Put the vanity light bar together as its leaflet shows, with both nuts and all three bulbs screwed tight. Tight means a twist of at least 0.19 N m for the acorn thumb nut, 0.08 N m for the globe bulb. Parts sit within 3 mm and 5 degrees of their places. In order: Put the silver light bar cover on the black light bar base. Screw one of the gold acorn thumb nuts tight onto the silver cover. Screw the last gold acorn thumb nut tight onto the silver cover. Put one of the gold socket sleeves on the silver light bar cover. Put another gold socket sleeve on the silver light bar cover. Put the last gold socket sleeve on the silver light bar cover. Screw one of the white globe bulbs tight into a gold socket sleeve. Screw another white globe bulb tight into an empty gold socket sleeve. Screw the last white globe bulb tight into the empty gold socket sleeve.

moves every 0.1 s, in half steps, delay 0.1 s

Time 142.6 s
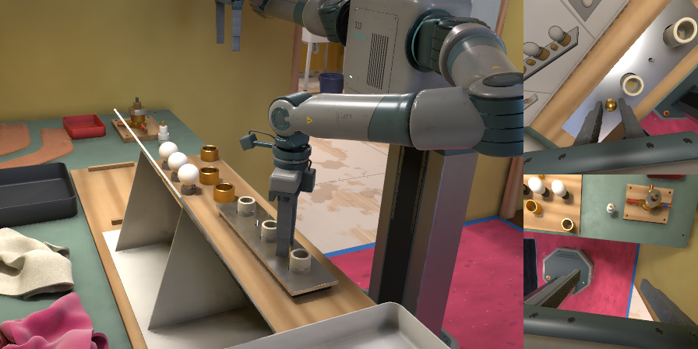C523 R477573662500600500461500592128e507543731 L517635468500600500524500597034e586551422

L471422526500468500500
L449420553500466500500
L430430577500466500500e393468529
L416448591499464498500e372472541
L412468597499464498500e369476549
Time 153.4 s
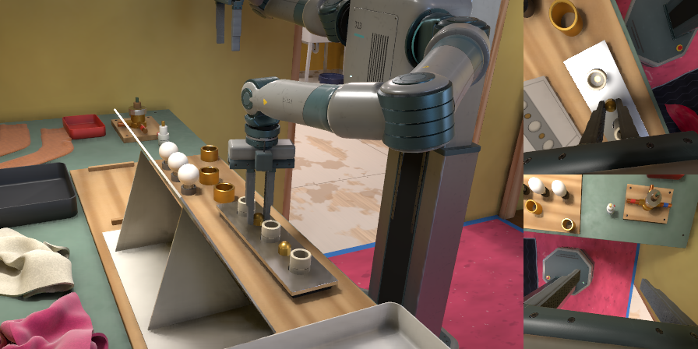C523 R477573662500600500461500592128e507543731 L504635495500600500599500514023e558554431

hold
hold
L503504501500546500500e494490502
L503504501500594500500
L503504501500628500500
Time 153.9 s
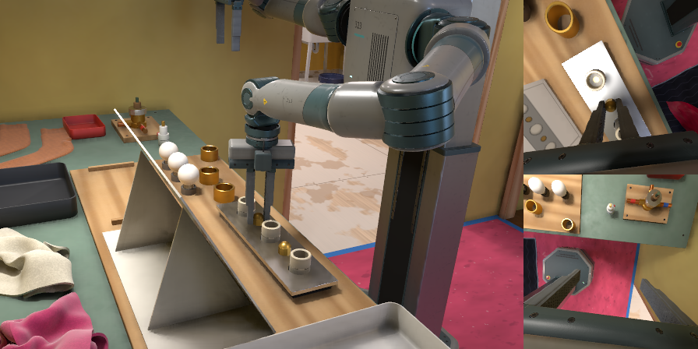C523 R477573662500600500461500592128e507543731 L504635495500600500600500502023e558554431

L503504501500638500500
L503504501500642500500e494488502
L504504500500642500500
L504502500500642500500
L504502500499642498500e492488503
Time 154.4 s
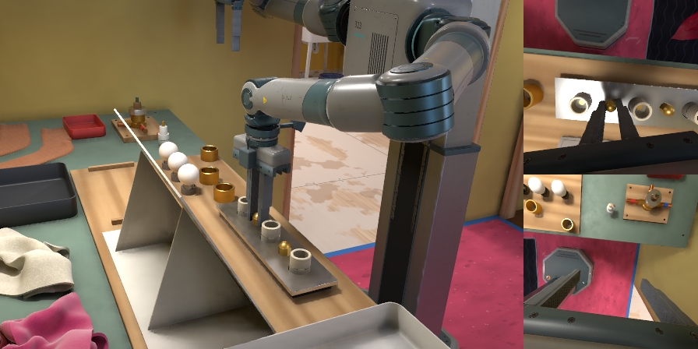C523 R477573662500600500461500592128e507543731 L504635495500600500555500416023e557551431

L504502500499644498500
L504502500500644500500e491486505
L504502500500642500500
L506502498500642500500
L506502498500642500500e494484502
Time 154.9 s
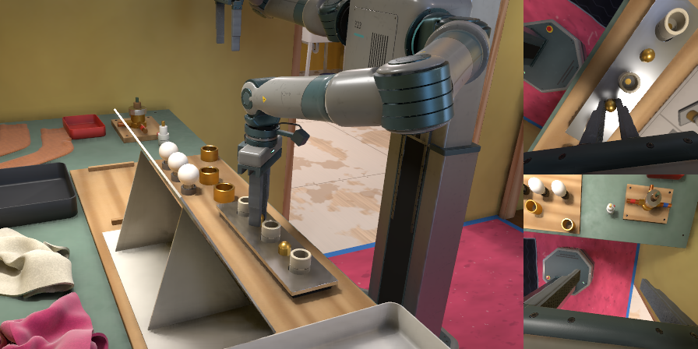C523 R477573662500600500461500592128e507543731 L504635495500600500455500411023e557548432

L504502499500642500500
L503502497500642500500
L503502497500642500500
L503502497498642501500e491486505
L503502497498642501500
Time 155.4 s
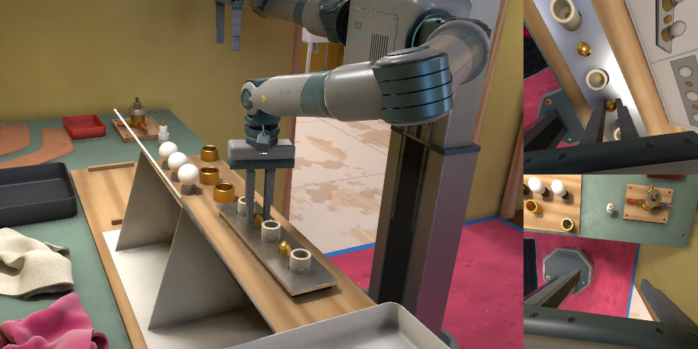C523 R477573662500600500461500592128e507543731 L504635495500600500400500494023e556545432

L503502497500642500500
L503502497500642500500
L503502497500642500500e493488505
L503502497500642500500
L503502497500642500500
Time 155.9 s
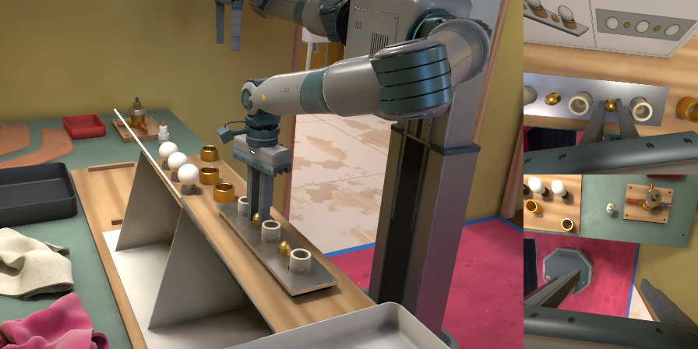C523 R477573662500600500461500592128e507543731 L504635495500600500445500583023e555542432

L503502497500642500500
L502502499500644500500e496488501
L502502499500636500500
L502502499500596500500
L502502499500552500500
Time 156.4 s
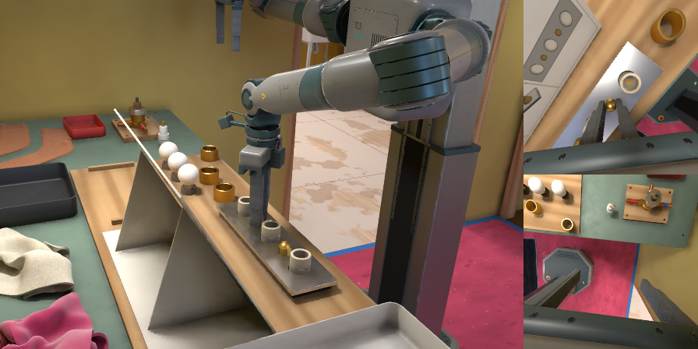C523 R477573662500600500461500592128e507544731 L504635495500600500542500591023e554540433

hold
hold
hold
hold
L503502501500500500515
L503502501500500500511
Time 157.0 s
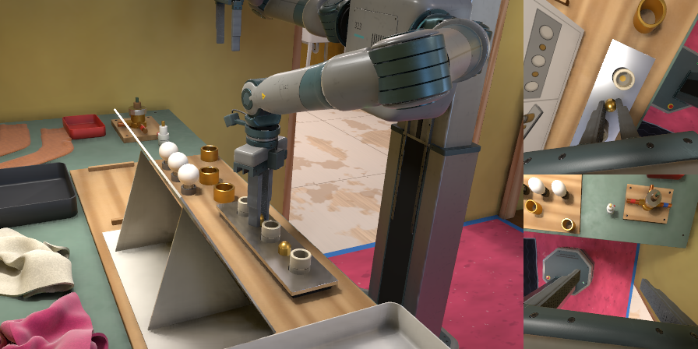C523 R477573662500600500461500592128e507544731 L504635495500600500554500584023e554539433

hold
hold
L504496499500490500500
L501494497501474502500
L501494497501446502500e502498499
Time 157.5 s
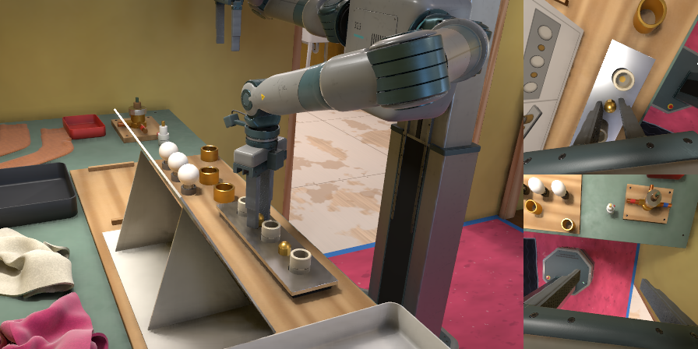C523 R477573662500600500461500592128e507544731 L504636495500600500553500585034e554539433

L501496497500410500500
L504498499500384500500
L504498499500370500500
L504498499500364500500e505510496
L503498501500364500500
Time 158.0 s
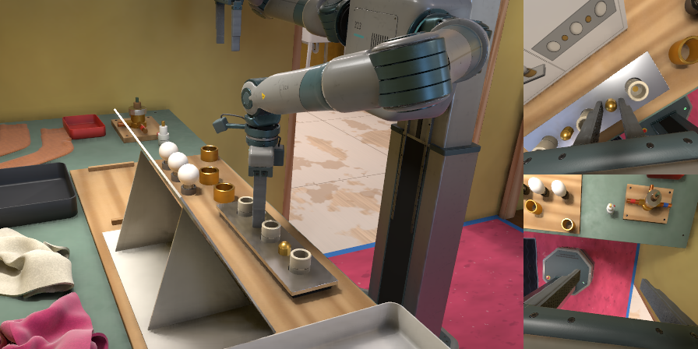C523 R477573662500600500461500592128e507543731 L504635495500600500492500600034e555541433

L503500501500364500500
L503500501500364500500e503510497
L504498499500364500500
L504498499498362501500
L504498500498362501500
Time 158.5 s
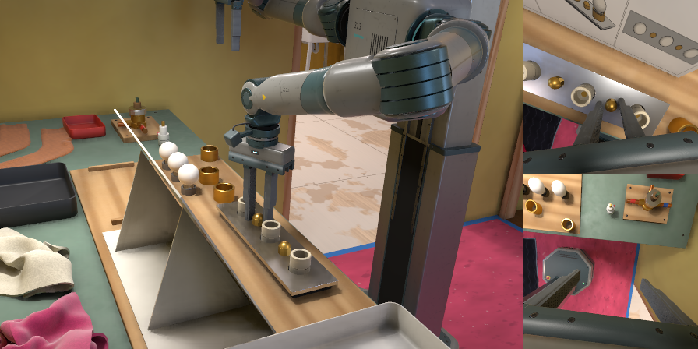C523 R477573662500600500461500592128e507544731 L504635495500600500411500546034e556543432

L502498499500364500500e500510500
L502498499500364500500
L501498497500364500500
L502500499500364500500
L500498500500364500500e500512500
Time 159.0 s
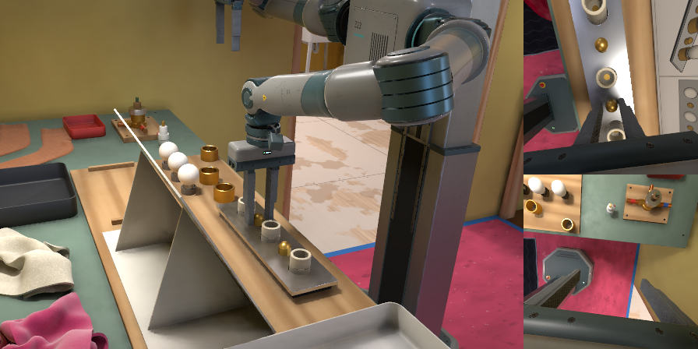C523 R477573662500600500461500592128e507543731 L504635495501600500414500449034e556545432

L502500499500364500500
L502500499500362500500
L502500499500362500500e502512499
L502498499500362500500
L502498499498364501500
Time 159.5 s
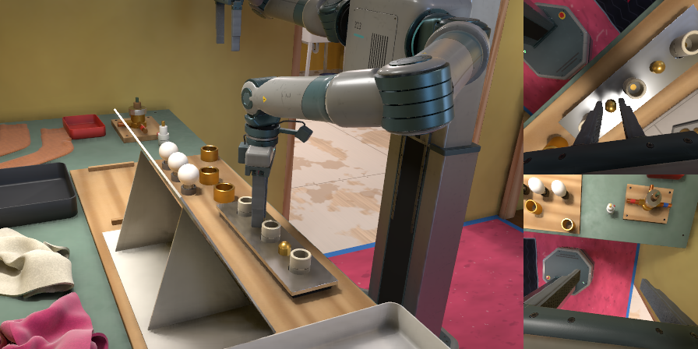C523 R477573662500600500461500592128e507543731 L504635495500600500498500400034e557548431

L504498499500364500500e504514499
L504500499500364500500
L504498499501364502500e506512498
L502498499500364500500
L504498500500364500500e502510499
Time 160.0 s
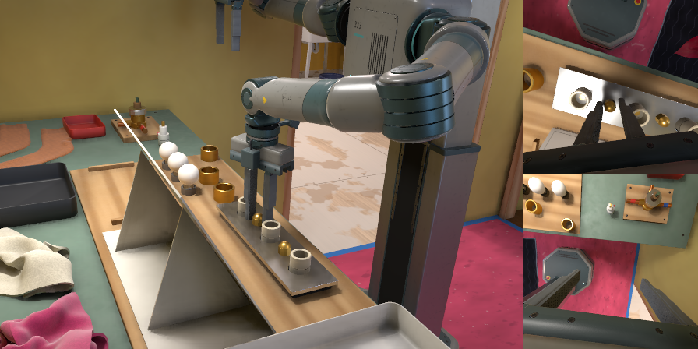C523 R477573662500600500461500592128e507543731 L504635495500600500583500445034e558551431

L504500500500388500500
L502500499500430500500
hold
hold
L503498501501498502482
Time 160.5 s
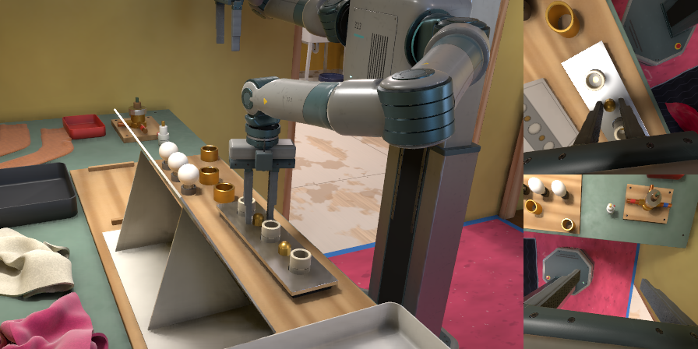C523 R477573662500600500461500592128e507543731 L504635495501600500599499512034e558553431

hold
L504498500
hold
L504498500500526500500
L504498500500570500490
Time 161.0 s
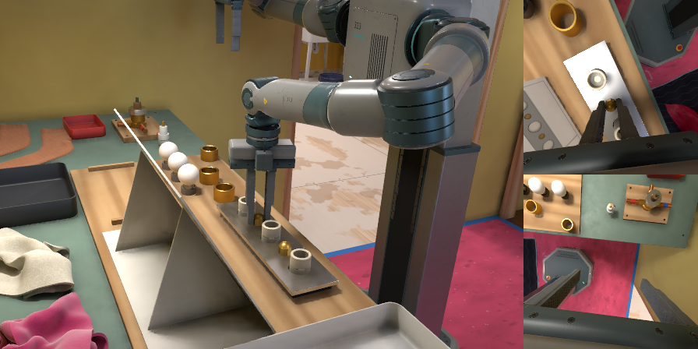C523 R477573662500600500461500592128e507543731 L504635495500600500599500513023e558553431

L504498500500612500500e494486502
L504498500500634500500
L503498501500642500500
L503498501500642500500e492484503
L502498499500642500500
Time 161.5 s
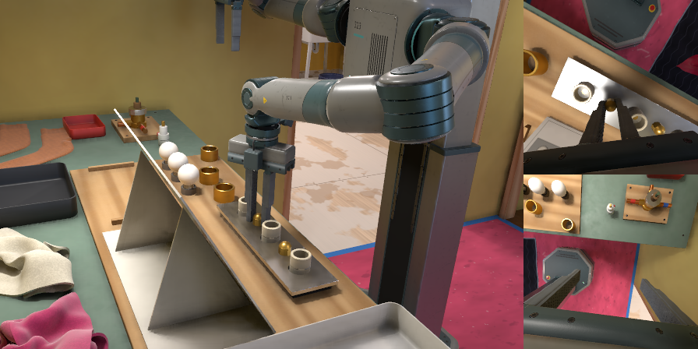C523 R477573662500600500461500592128e507543731 L504635495500600500583500444023e558551431

L504500499500642500500
L504500499500642500500
L504500499500642500500e496488501
L504500499500642500500
L504500499500642500500
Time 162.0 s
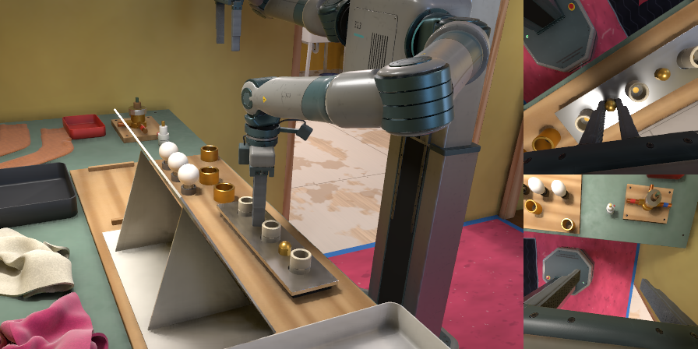C523 R477573662500600500461500592128e507543731 L504635495500600500493500400023e557548431

L506500498500642500500e494484502
L505498496500640500500
L505498496500640500500
L505496496500640500500
L505496496500642500500e495486504
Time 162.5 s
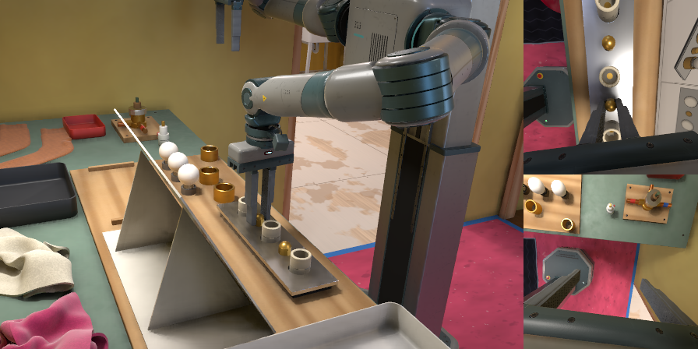C523 R477573662500600500461500592128e507543731 L504635495500600500410500456023e556545432

Re495502498 L505498496498642501500
L502498495498642501500
L502498495498640501500
L502498495500640500500
L503498497498640501500e496486501
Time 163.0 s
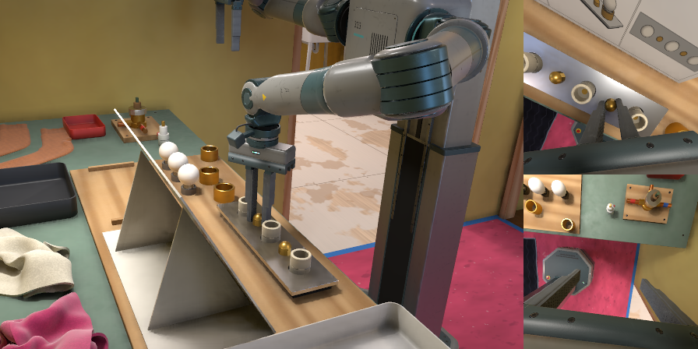C523 R477573662500600500461500592128e507543731 L504635495500600500417500556023e556542432

L503498497498642501500
L500498496500642500500
L500498496500642500500e493484505
L500498496500640500500
L501498497500616500500
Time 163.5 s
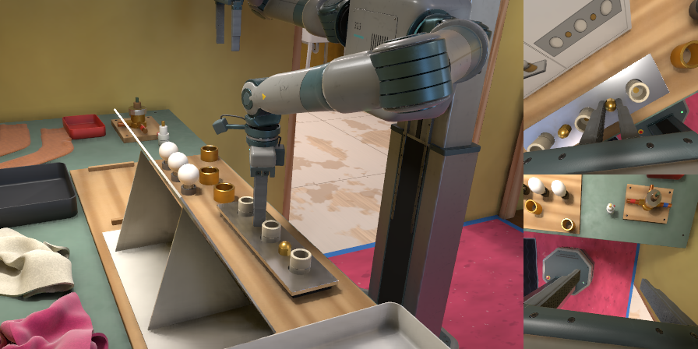C523 R477573662500600500461500592128e507544731 L504635495500600500507500600023e555540433

L501498497500572500500
hold
hold
hold
hold
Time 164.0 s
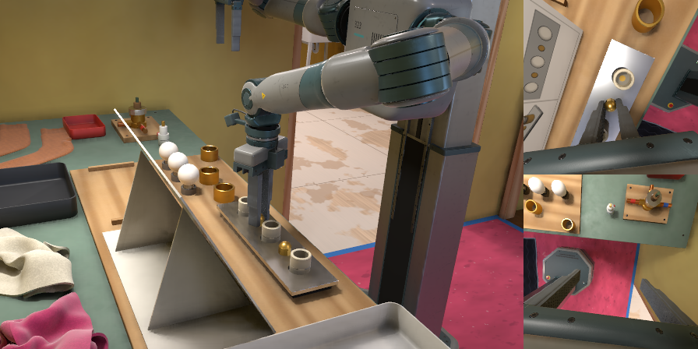C523 R477573662500600500461500592128e507543731 L504635495500600500556500583023e554539433

L501498497501500502515
L501498497501500502511
hold
hold
L503498501500492500500
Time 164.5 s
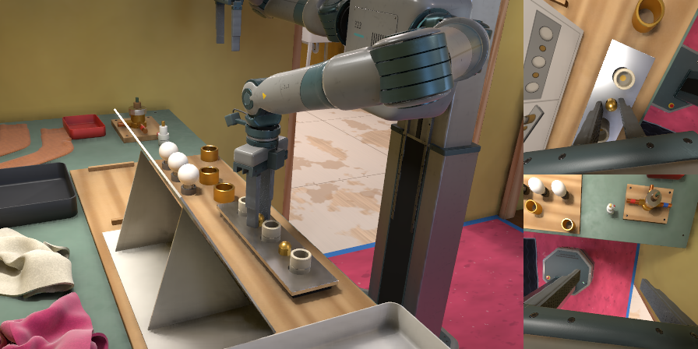C523 R477573662500600500461500592128e507543731 L504635495500600500556500583034e555539433

L503498501500454500500
L503498501500410500500
L504500499500376500500e500510500
L504500499500362500500
L502500499500360500500
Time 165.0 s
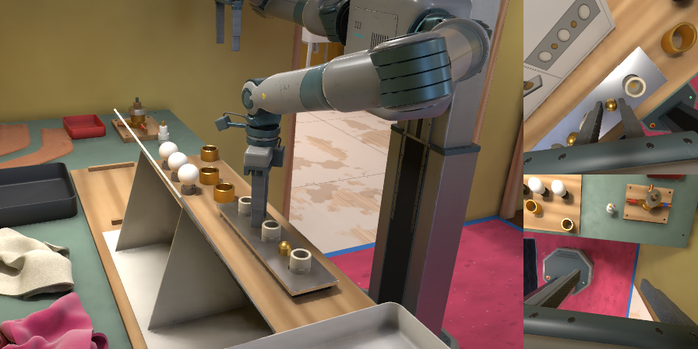C523 R477573662500600500461500592128e507543731 L504635495500600500507500600034e555540433

L502498499500358500500e500512500
L502498499500358500500
L502498499500358500500
L503498501500360500500e500510500
L503498501500360500500
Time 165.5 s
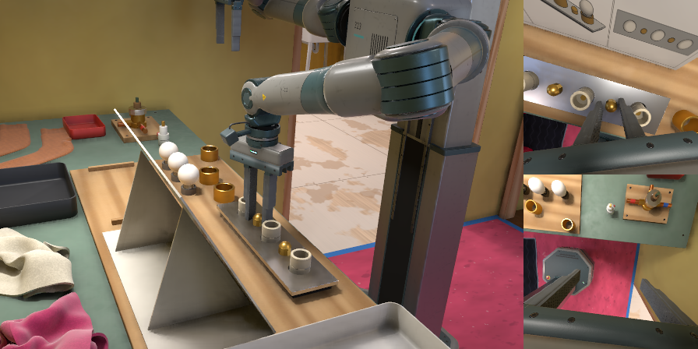C523 R477573662500600500461500592128e507544731 L504635495500600500417500556034e556542432

L503498501500360500500
L502498499500358500500e500510500
L501498497500358500500
L501500497500358500500
L502500499500360500500
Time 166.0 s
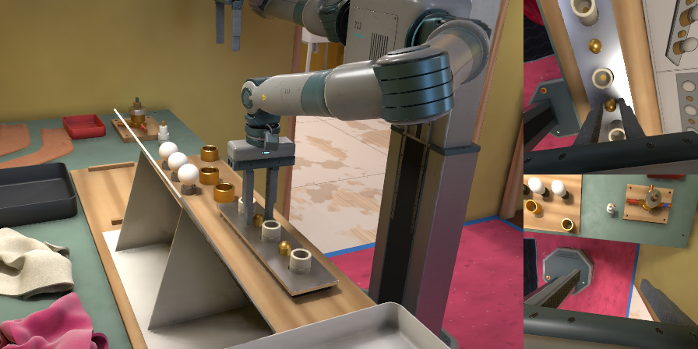C523 R477573662500600500461500592128e507543731 L504635495500600500410500456034e556544432

L502500499500360500500e500510500
L504498499500360500500
L504500499500358500500
L503500501500358500500
L503500501500358500500e500512500
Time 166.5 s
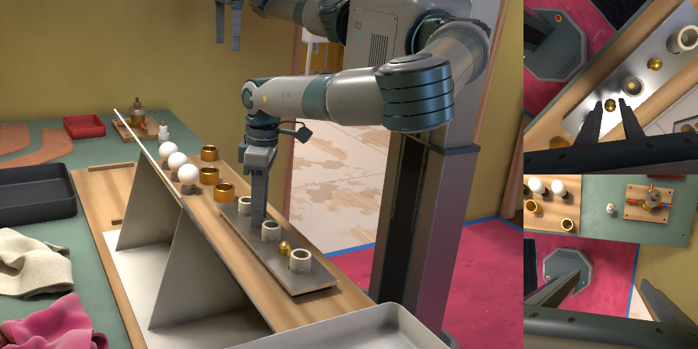C523 R477573662500600500461500592128e507543731 L504635495500600500492500400034e557547431

L502500499500360500500
L502498499500360500500
L502500499500360500500
L502498499500358500500e502514499
L502500499500358500500
